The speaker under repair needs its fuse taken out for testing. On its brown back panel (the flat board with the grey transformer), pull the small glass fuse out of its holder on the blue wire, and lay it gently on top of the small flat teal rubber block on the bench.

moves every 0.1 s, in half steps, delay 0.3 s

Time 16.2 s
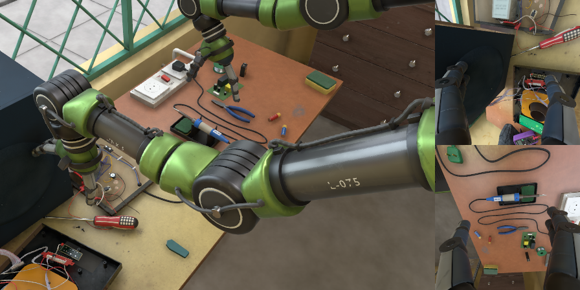C544 R515677489500600500417500555126t500425646i512574647m488574647e567590451 L438675401460588526573548452126t500575645i512426647m488426647e520613347

R506496496 L503498499
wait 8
Rt500501500i500499500m500499500
R505496494t500509500i500491500m500491500 L502498496
R505496494500502500500t500512500i500488500m500488500 L502498496501500503500
R502496492501506503500t500511499i500489499m500489499 L501498494
R500496491501508503500t500510499i500490499m500490499 L501498494502500505500
R499500488500512504500t500511500i500489500m500489500 L500496491504498506500
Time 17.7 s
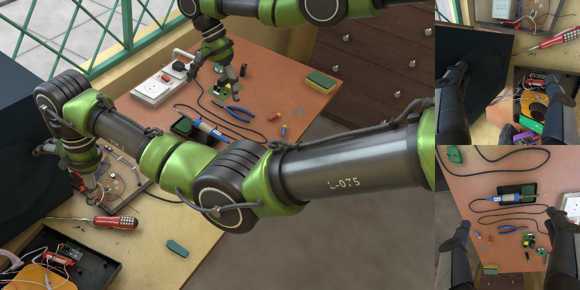C544 R514677489500600500417500555126t500428646i512570647m488570647e566589452 L438676401460588526573548452126t500575645i512426647m488426647e519613347

R494498489498514504500t500512500i500488500m500488500 L500496491505498509500
R492500485497518505500t500512500i500488500m500488500 L499496488507498510500
R488498483499520506500t500512500i500488500m500488500 L499496488507498510500
R486500483499524506500t500512500i500488500m500488500 L498496486508498512500
R483500483499526506500t500512500i500488500m500488500 L498494486507498514500
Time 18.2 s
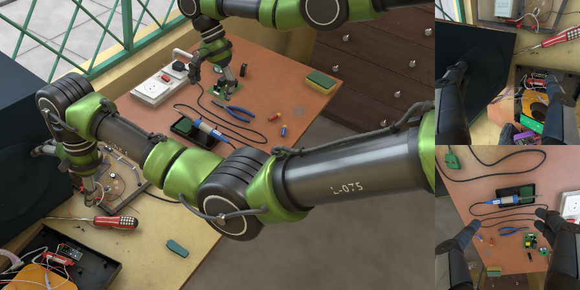C544 R513677488498600500420499561088t500447646i512552647m488552647e567590451 L437675400457586528572551453126t500575645i512426647m488426647e521615345

R480500482498528508500t500512500i500488500m500488500 L499496484508498515500
R479500479498530508500t500512500i500488500m500488500 L497494483509498518500
R476500476498532510500t500512500i500488500m500488500 L497496483509496518500
R473500477499534511500t500512500i500488500m500488500 L495496482510496520500
R472502476499536511500t500503500i500499500m500499500 L494496480510496520500
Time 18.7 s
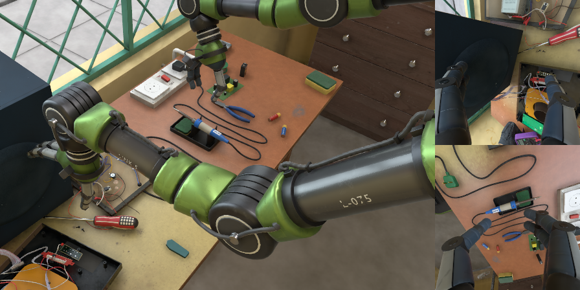C544 R508678485494600500433496574052t500465646i512534647m488534647e566589452 L436675398449580531567560457126t500575645i512426647m488426647e526620341

R469504477499538511500t500509497i500493498m500493498 L494494480512498521500
R468504474498540510500t500504500i500496500m500496500 L495494478512498521500
R469506472497540512500 L495494478512496521500
R468504474499540513500t500501501i500497501m500497501 L494494480512496521500
R468504474499540513500t500511496i500491497m500491497 L494494480511496523500
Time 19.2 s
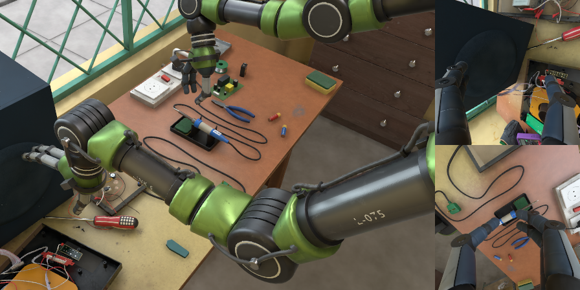C544 R501679481487599502454493589026t500479645i512522646m488522646e569596448 L434674394437569536559572464126t500575645i512426647m488426647e533626336

R465504475499542513500t500501500i500498500m500498500 L494496480511496523500
R466504473499542513500 L494496480513496524500
R466504473499542513500 L492494479513496524500
R465502475499540513500 L495496478512496521500
R465504475499540513500 L493494477512496521500
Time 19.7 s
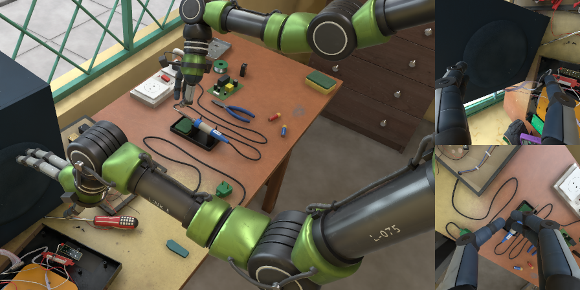C544 R493680476480598505484492598008t500488643i512513645m488513645e572603444 L432672390426555539547584472126t500575645i512426647m488426647e541630330

R467504476499538513500 L495496478512496521500
R469504477498538510500 L494498480512498521500
R470504479498536510500 L496496480510498520500
R470504479498534510500 L495496482510498520500
R472504480499532511500 L495496482509496518500
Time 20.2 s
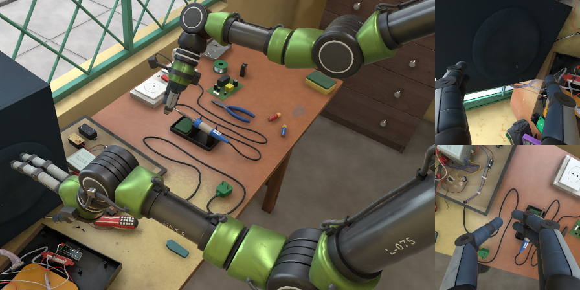C544 R485682470475596511515493599015t500483645i512515647m488515647e576609438 L430671385417538541534592482126t500575645i512426647m488426647e547633325

R474504481500530509500 L496498485509496518500
R478504481500528509500 L499498484508496515500
R479502484500526509500 L498496486507498514500
R483502483498524508500 L497496488508498512500
R484504486499520506500 L498496490506498511500
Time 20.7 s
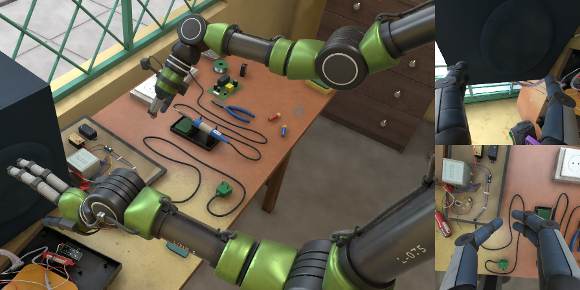C544 R478683466472595517540496591015t500483645i512515647m488515647e577613434 L428671381412523542520597489126t500575645i512426647m488426647e552635322

R486502487500518504500 L498498490507498510500
R488500492500514504500 L499496493505498509500
R491500491500512504500 L499498493504500506500
L500498496502500505500
R497498497499506502500
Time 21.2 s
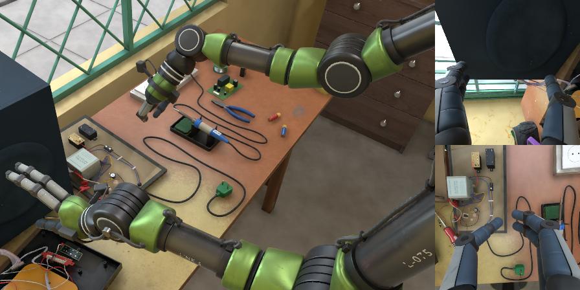C544 R474684463471593521556499583015t500483645i512515647m488515647e577614430 L427670379410513541511599495126t500575645i512426647m488426647e554635321

hold
hold
R503498499
hold
hold
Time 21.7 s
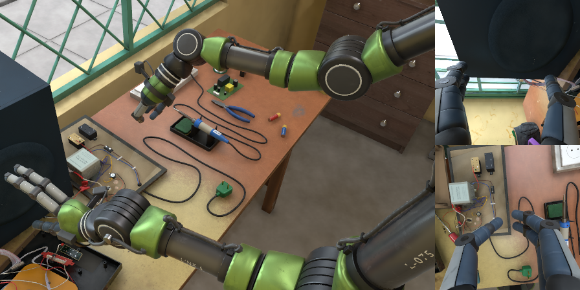C544 R472684462471593523561500579015t500483645i512515647m488515647e577615429 L427670378409509541508600496126t500575645i512426647m488426647e554635320

hold
hold
R505496498 L503496499
hold
L504496500
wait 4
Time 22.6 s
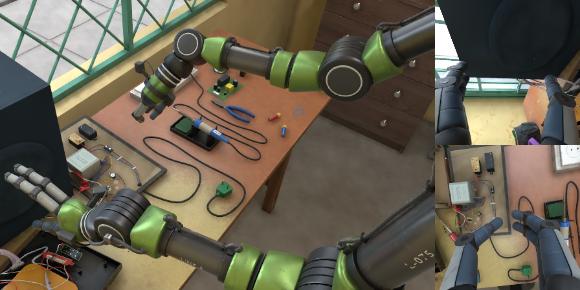C544 R472684462471593523561500579015t500483645i512515647m488515647e578615429 L427670378409509541508600496126t500575645i512426647m488426647e555635320

L501496498
hold
Re497504501 Le497506501
R504496500
Re500514500 Le499514502
Re500516500 Le499516502
Re497520501 Le499522502
Re497522501 Le499522502
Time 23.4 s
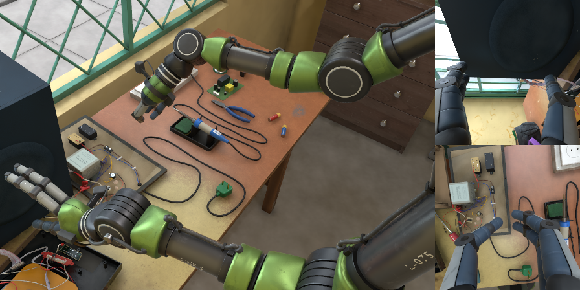C544 R472684462470593523561500579015t500483645i512515647m488515647e578616429 L427669378409509541508600496126t500575645i512426647m488426647e555636320

Re497524501 Le499524502
Re497526501 Le499528502
Re497528501 Le497530501
Re497532501 Le497532501
Re497534501 Le497534501
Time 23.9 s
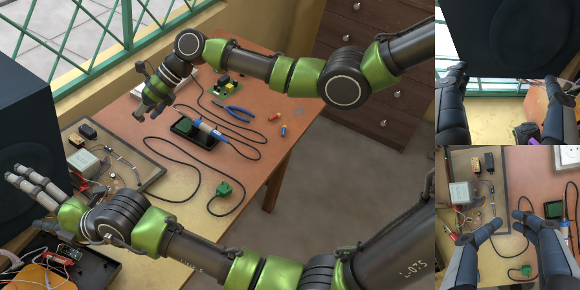C544 R472684462470593523561500579015t500483645i512515647m488515647e579621429 L427669378409509541508600496126t500575645i512426647m488426647e555640320

Re497536501 L502496501e497538503
R500496500e495538502 Le497540503
Re495538502 Le495542502
Re495540502 Le495544502
Re495542502 Le494544504
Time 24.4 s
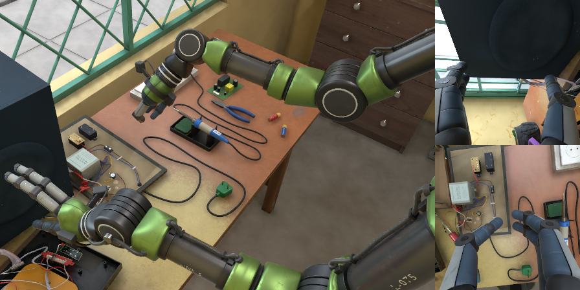C544 R472684462470593523561500579015t500483645i512515647m488515647e579629428 L427669378409509541508600496126t500575645i512426647m488426647e555648320

Re495542502 Le492546503
Re492542503 Le491548505
Re492544503 Le491548505
Re491544505 Le489550506
Re489544504 Le489550506
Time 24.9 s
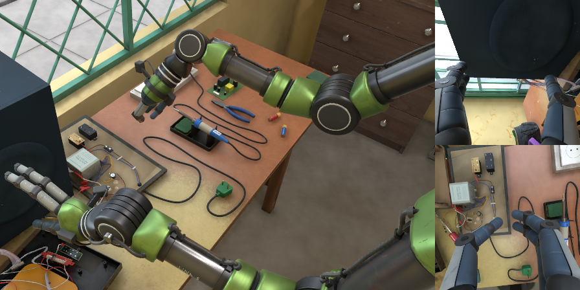C544 R472683462470593523561500579015t500483645i512515647m488515647e579638428 L427669378409509541508600496126t500575645i512426647m488426647e555657320

Re489542506 Le486550507
Re489542506 L503498499e486548507
Re489540506 Le486548507
Re487540505 Le483546508
Re486538507 Le482546509
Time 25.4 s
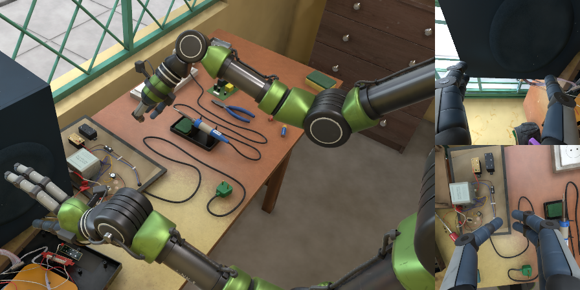C544 R472683462470593523561500579015t500483645i512515647m488515647e577648429 L427669378409509541508600496126t500575645i512426647m488426647e553668321

Re486538507 Le481546509
Re486538507 Le481546509
Re486536507 Le480546510
Re483536508 Le478544510
Re483534508 Le477544511
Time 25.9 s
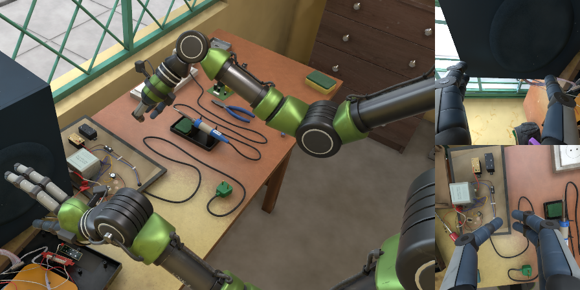C544 R472683462470593523561500579015t500483645i512515647m488515647e575657430 L427669378409509541508600496126t500575645i512426647m488426647e550679322

Re483534508 Le477544511
Re483534508 Le474542512
Re483532508 Le474542512
Re483532508 Le474540512
Re483530508 Le474540512
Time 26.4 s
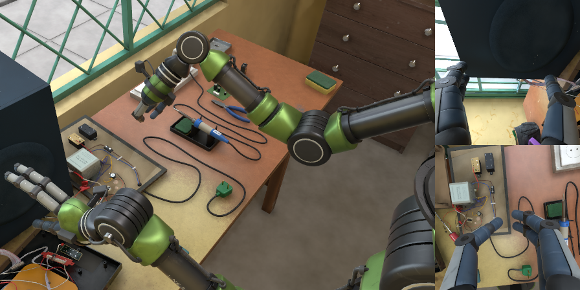C544 R472683462470593523561500579015t500483645i512515647m488515647e572666431 L427669378409509541508600496126t500575645i512426647m488426647e545688324

Re483530508 Le474538512
Re483528508 Le472538513
Re483528508 Le472538513
Re481528509 Le471536515
Re481528509 Le471536515
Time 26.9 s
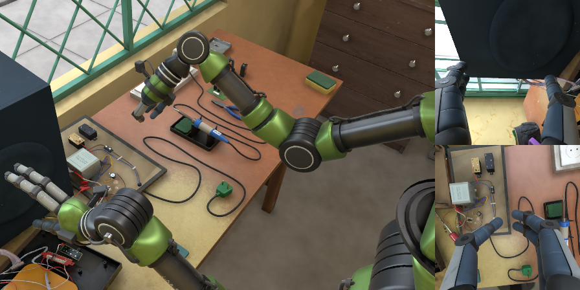C544 R472683462470593523561500579015t500483645i512515647m488515647e569673433 L427669378409509541508600496126t500575645i512426647m488426647e540697327

Re481526509 Le469536514
Re481526509 Le469534514
R503498499e481524509 Le469534514
Re483524508 Le469532514
Re483522508 L503498499e469530514
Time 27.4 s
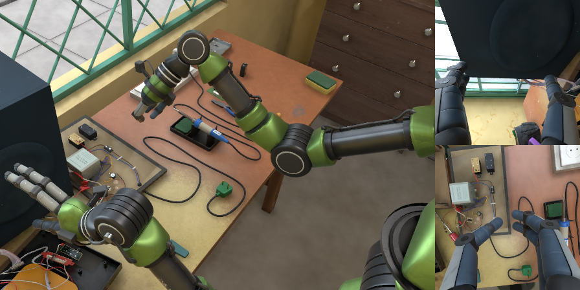C544 R472683462471593523561500579015t500483645i512515647m488515647e565680434 L427669378409509541508600496126t500575645i512426647m488426647e534706330

Re483520508 Le474526514
Re486516507 Le477522511
Re489514506 Le480518510
Re489512506 Le481516509
R502500501e489510504 L502500501e482516509
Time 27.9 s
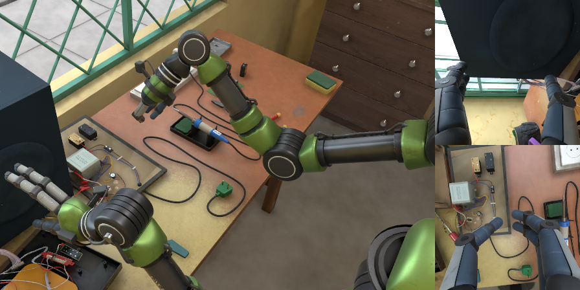C544 R472683462470593523561500579015t500483645i512515647m488515647e562685436 L427669378409509541508600496126t500575645i512426647m488426647e527712333

Re491510505 Le485514508
Re492508503 Le486512507
Re494508504 Le489510506
L503498499
R503500499e495506502 Le491508505
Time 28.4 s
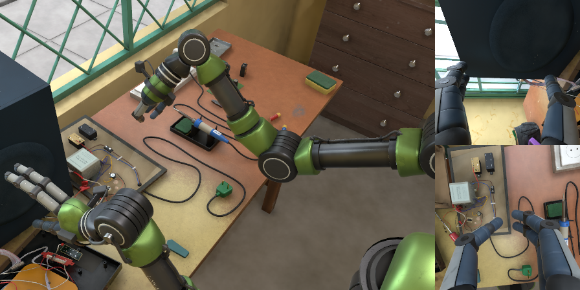C544 R472684462470593523561500579015t500483645i512515647m488515647e560688437 L427669378409509541508600496126t500575645i512426647m488426647e523716334

hold
hold
hold
hold
hold
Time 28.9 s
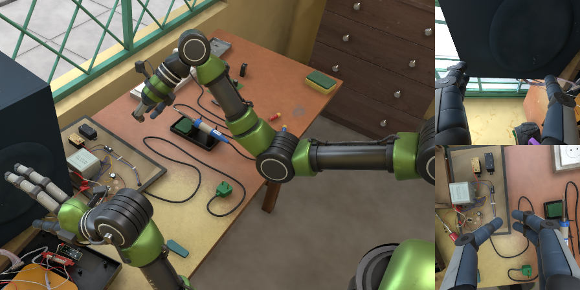C544 R472684462471593523561500579015t500483645i512515647m488515647e559689437 L427669378409509541508600496126t500575645i512426647m488426647e521718335

R500502500502498501500
R495504502
R488508503503496499500
R480510504503494499500
R472514503504490500500
R463518503506488501500
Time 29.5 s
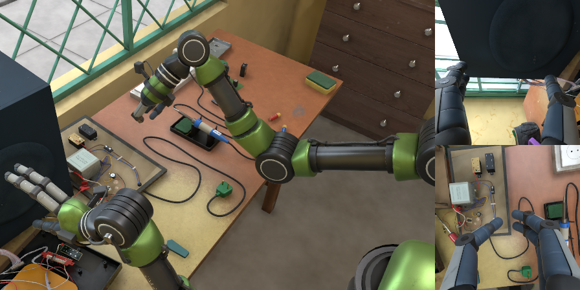C544 R472684462470593523560499580015t500483645i512515647m488515647e558690437 L427669378409509541508600496126t500575645i512426647m488426647e521718336

R456524504508486502500
R451528506508486502500
R448530507510484502500
R449532510510482502500
R451534510510480502500
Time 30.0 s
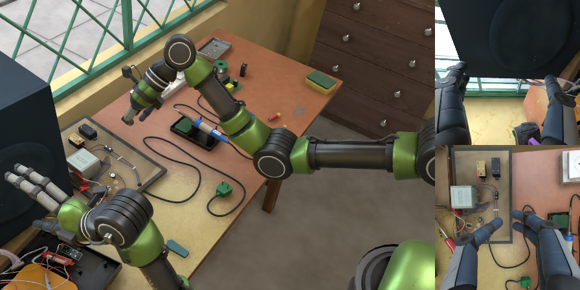C544 R464688463469592525554496584015t500483645i512515647m488515647e556686437 L427669378409509541508600496126t500575645i512426647m488426647e521718336

R454536509510480502500
R457540507510480502500
R463542505512480503500
R470544504512480503500
R476542504513482501500
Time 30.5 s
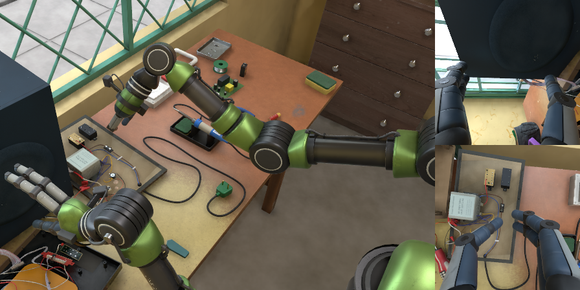C544 R452696466464590526542490590015t500483645i512515647m488515647e553680437 L427669378409509541508600496126t500575645i512426647m488426647e521718336

R480540504511482501500
R482538505508484502500
R488536503508484502500
R492532503506486501500
R497526501506488501500
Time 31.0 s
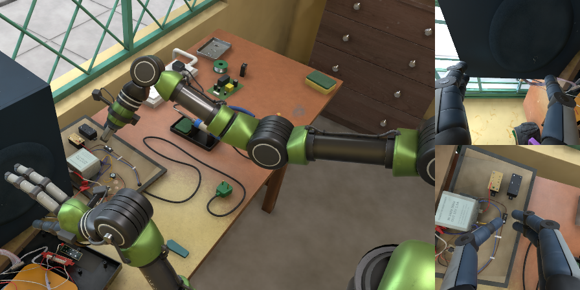C544 R445705467460587529529482594015t500483645i512515647m488515647e551676436 L427669378409509541508600496126t500575645i512426647m488426647e521718335

R498520499504492502500
R500514500504494502500
R503510499
hold
hold
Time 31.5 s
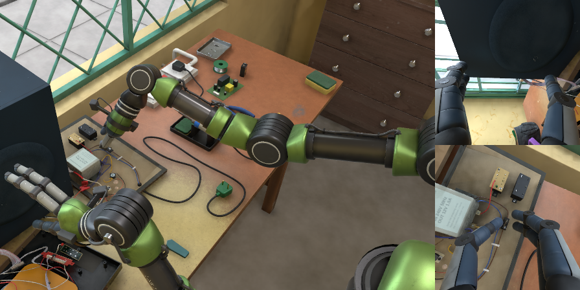C544 R443712467457586528520478596015t500483645i512515647m488515647e551674437 L427669378409509541508600496126t500575645i512426647m488426647e521718335

hold
Rt500503500i500497500m500497500
Rt500507497i500495498m500495498
R503498499t500503500i500497500m500497500
Rt500507497i500494498m500494498
Rt500515493i500488495m500488495
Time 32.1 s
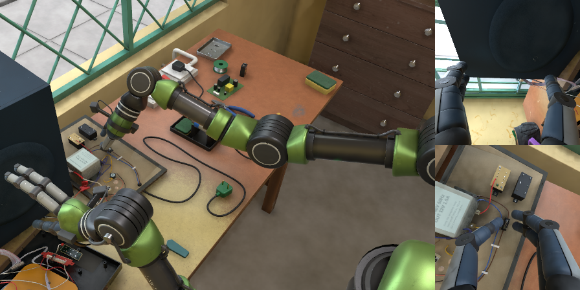C544 R443713467456585529519478596012t500485645i512514647m488514647e551675437 L427669378409509541508600496126t500575645i512426647m488426647e521718335

Rt500501500i500498500m500498500
Rt500493504i500505503m500505503
R504500500i500506503m500506503
R504504500
R504506500
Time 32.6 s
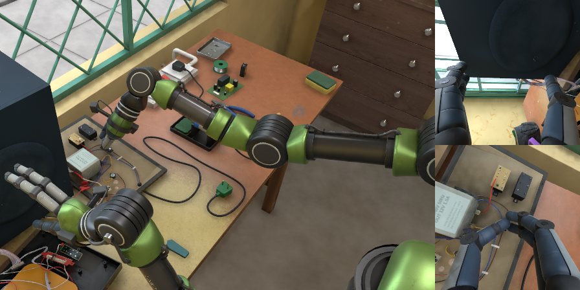C544 R443713467456585529519478596000t500494642i512507644m488507644e551675437 L427669378409509541508600496126t500575645i512426647m488426647e521718335

R504508502i500501500m500501500
R504508502
R504510502
R503510499
R504510500
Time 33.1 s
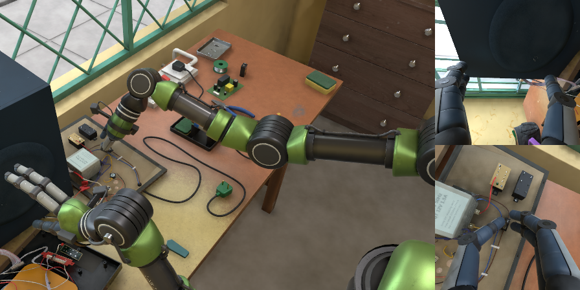C544 R443714467456585529519478596008t500487646i512512647m488512647e551676437 L427669378409509541508600496126t500575645i512426647m488426647e521718335

R504510500
R504508500
R504508500
hold
R503504499
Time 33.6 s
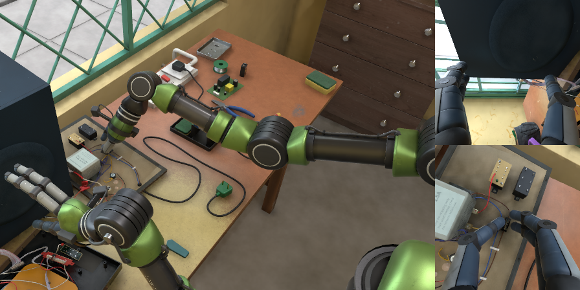C544 R443717467456585529519478596008t500487646i512512647m488512647e551676437 L427669378409509541508600496126t500575645i512426647m488426647e521718335

hold
hold
hold
hold
Rt500502499i500499499m500499499
R503500499500498500500t500506498i500496499m500496499
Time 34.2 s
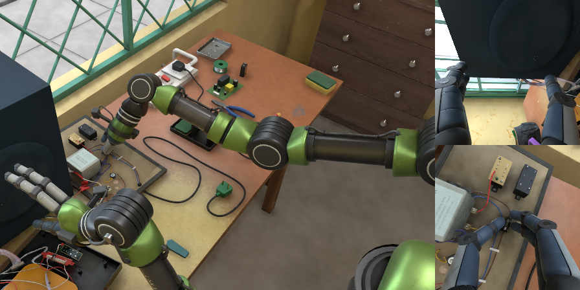C544 R443718467456585529519478596008t500487645i512512647m488512647e551677437 L427669378409509541508600496126t500575645i512426647m488426647e521718336

R504500500500496500500t500510496i500492497m500492497
R504498500500494500500t500511495i500491497m500491497
R505498498500494500500t500496502i500503501m500503501
R505498498500494500500i500504502m500504502
R505500498500494500500
R504500500500494500500
hold
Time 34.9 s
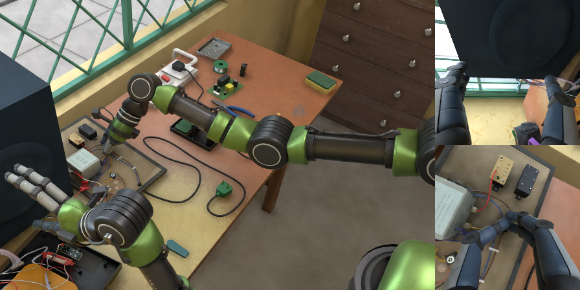C544 R443719467456585527516478596000t500495642i512506645m488506645e551676437 L427669378409509541508600496126t500575645i512426647m488426647e521718335

hold
hold
hold
Rm500501501
hold
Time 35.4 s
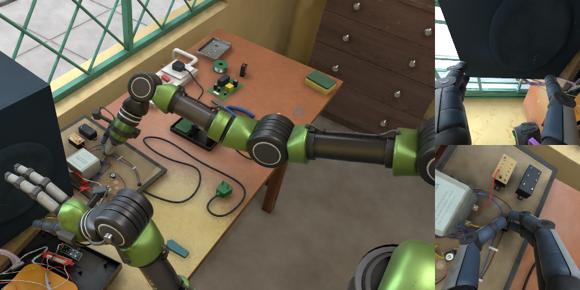C544 R444719467455585526513478597003t500489645i512509646m488509646e551676437 L427669378409509541508600496126t500575645i512426647m488426647e521718335

hold
Rt500504500i500496500m500496500
hold
Rt500505500i500496500m500495500
Rt500503499i500498499m500497499
R503502499t500508496i500494498m500492497
Rt500514492i500490495m500487494
Rt500515492i500489495m500487494
Rt500510496i500492497m500490496
Rt500507497i500493497
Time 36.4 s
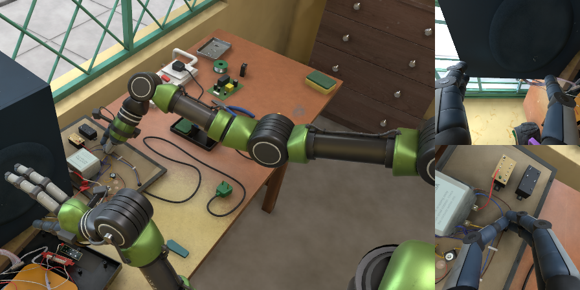C544 R443718467455585526513478597000t500494645i512505646m488507647e551675437 L427669378409509541508600496126t500575645i512426647m488426647e521718336

Rt500508496m500491496
Ri500491496m500490496
Rt500509495m500490495
Rt500510494i500490495m500489495
hold
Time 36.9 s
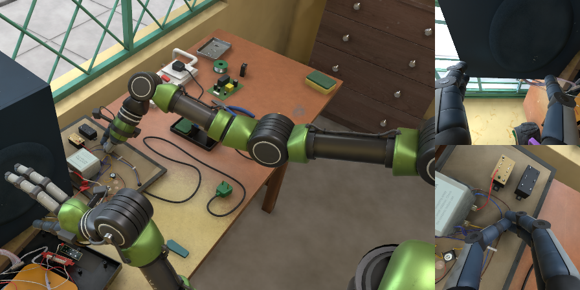C544 R444718468455585526513477597000t500499643i512504646m488505646e551675438 L427669378409509541508600496126t500575645i512426647m488426647e521718336

hold
hold
hold
hold
R503500497
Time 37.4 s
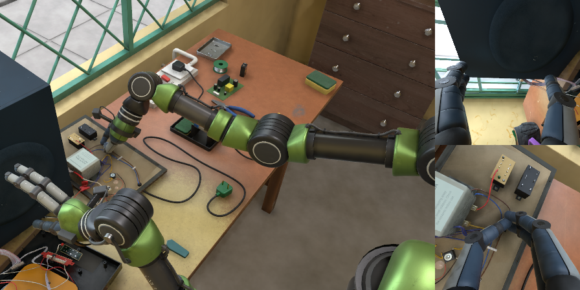C544 R444718468455585526513477597000t500499643i512503645m488505646e551675438 L427669378409509541508600496126t500575645i512426647m488426647e521718336

R503498499
R503496499
R503494499
R504492500
R504492500t500508496i500493497m500492496
R504492502t500503498i500496498m500496498
Rt500502499i500497499m500497499
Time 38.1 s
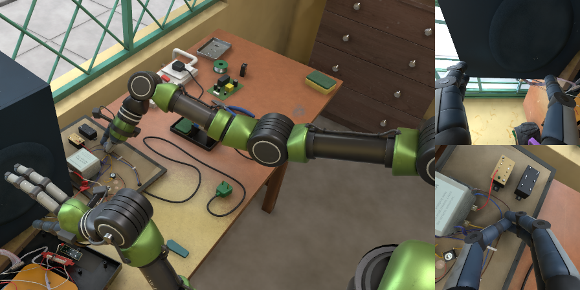C544 R444718468455585526513478597000t500499643i512503645m488503646e551675438 L427669378409509541508600496126t500575645i512426647m488426647e521718335

R503492499
hold
hold
hold
hold
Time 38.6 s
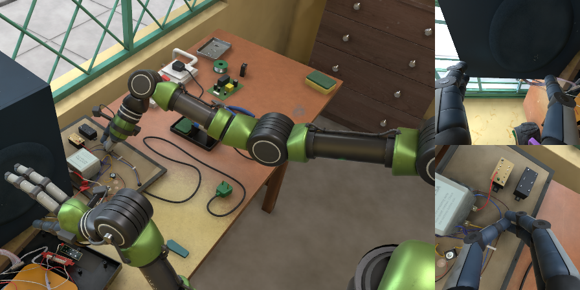C544 R444717468455585526513478597000t500497643i512504646m488503645e551675438 L427669378409509541508600496126t500575645i512426647m488426647e521718335

hold
R503496499
hold
R504494500
R504494500
R504494500
R503494499
R503492499
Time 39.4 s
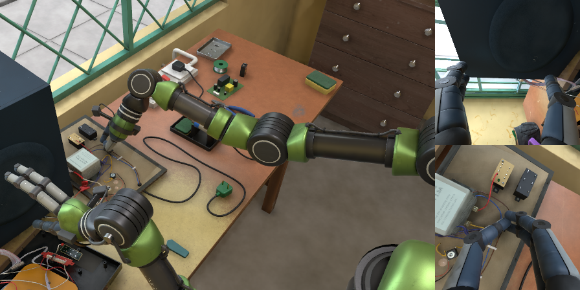C544 R444716468455585526513478597000t500497643i512504646m488503645e551675438 L427669378409509541508600496126t500575645i512426647m488426647e521718336

hold
hold
hold
hold
hold
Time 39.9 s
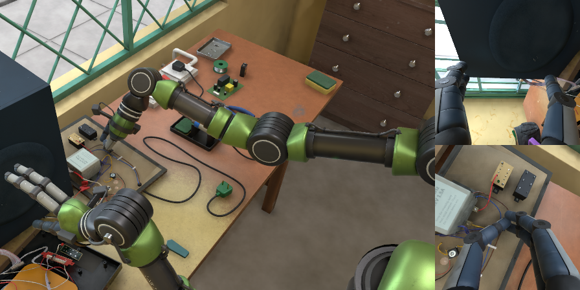C544 R443715468455585526513478597000t500497643i512504646m488503645e551674438 L427669378409509541508600496126t500575645i512426647m488426647e521718335

hold
R504496500
hold
R505494498
R506492496
R506492496
R509490495
R509490495
R512490492500502500500
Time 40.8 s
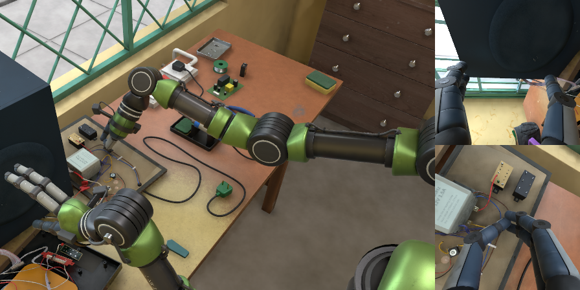C544 R444715468455585526513478597000t500497643i512504646m488503645e551675438 L427669378409509541508600496126t500575645i512426647m488426647e521718335

R513488491
R517490488498502499500
R517488486497502497500
R520488481497504497500
R524488476497504497500
